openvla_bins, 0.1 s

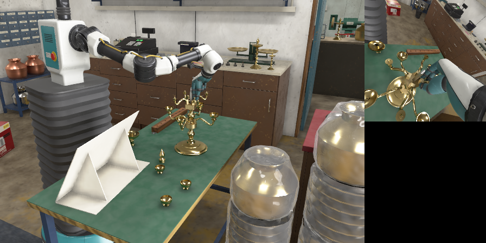R 69 -121 1553, -11 95 29, -34 -31 89, 6, tips 16 36 125, 22 61 127, 4 53 125, -10 38 59, -21 38 54. Base. Camera 740, -1 -93 -37

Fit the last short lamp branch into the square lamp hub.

128 131 129 128 128 128 0 128 128 128 128 128 128 128 128 128 128 128 128 128 128 128 128 128 128
